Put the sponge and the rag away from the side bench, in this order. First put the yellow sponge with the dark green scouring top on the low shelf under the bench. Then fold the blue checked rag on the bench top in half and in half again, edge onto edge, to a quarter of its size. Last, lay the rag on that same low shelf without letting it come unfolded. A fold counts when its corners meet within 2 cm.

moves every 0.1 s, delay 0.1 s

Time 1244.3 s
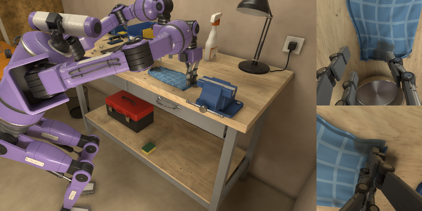C533 R540619488510599491573486433000e482564428 L506601532499600495448495415067e444560587

L500491498498489501500
L501494499499493501500
L501498499
hold
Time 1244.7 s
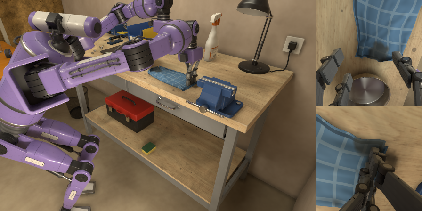C533 R540619488510599491573486433000e482564428 L506597531499600492462492408083e444559587

hold
hold
L500505500500504499493
L500511499501508499480
L500517499503511499500
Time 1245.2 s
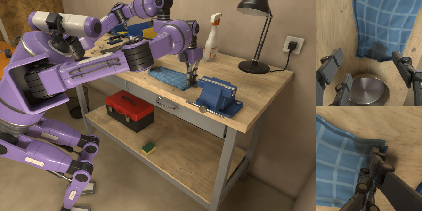C533 R540619488510599491573486433000e482564428 L506597530499600492460492409083e444559587

L500520498504514499466
L500521498504516500500
L500521499504515500476e502502499
L500519499502511499500e500503501
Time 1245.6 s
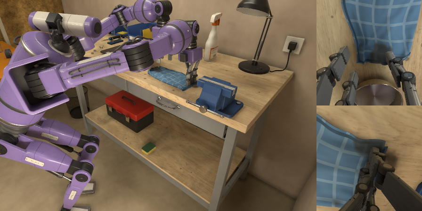C533 R540619488510599491573486433000e482564428 L505605530499600497442497418052e445562587

L500515500501507499500e499503502
L500513501e500505502
L501511500e500505502
L501511500e500503501
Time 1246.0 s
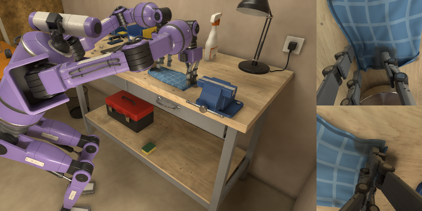C533 R540619488510599491573486433000e482564428 L505612529500600500433500426046e445563587

L501510500
L501508500
L501506500
L501504500
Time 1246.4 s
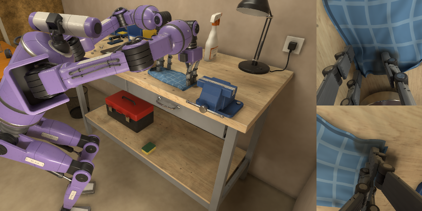C533 R540619488510599491573486433000e482564428 L505616529500600500433500426046e445565588

hold
hold
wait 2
L500502500
hold
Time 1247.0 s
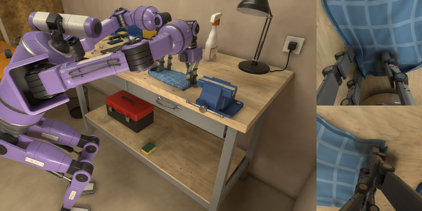C533 R540619488510599491573486433000e482564428 L505617529500600500433500426046e445565588

hold
L501502500
L501503501
L500503500500500500496
hold
L500502499500500501490
L499502499500500501490
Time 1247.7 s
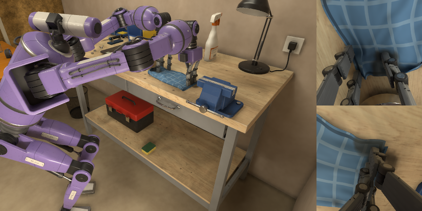C533 R540619488510599491573486433000e482564428 L505617529500600500433500426046e445565588

L499502498
L499503498500500500497
L499502498501501499495
L499502498503500498500
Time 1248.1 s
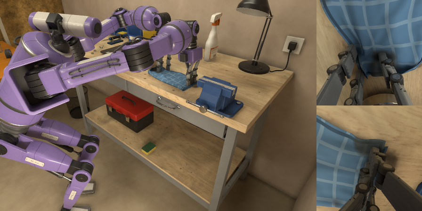C533 R540619488510599491573486433000e482564428 L504617528500600500433500426036e445565588

L499501498505500496495
L499501498507500495500
L499502498506500495496
L499503498504500496500
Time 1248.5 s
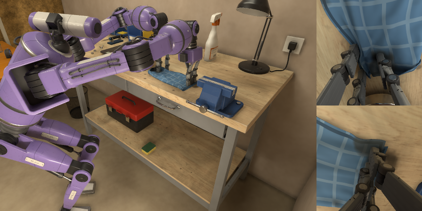C533 R540619488510599491573486433000e482564428 L503617527505600507433508426028e446564587

L499503499503500497497
hold
L500503499502500499497
L500503499502500498500
